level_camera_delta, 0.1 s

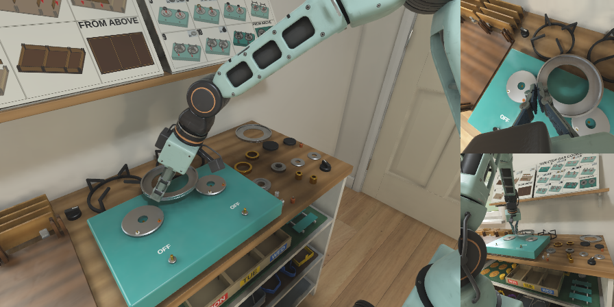R -178 403 473, -49 87 8, 16 0 99, 3. Base. Camera 1291, -1 53 85, 100 2 0

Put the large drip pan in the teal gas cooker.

R481500451500496500497 B500500500
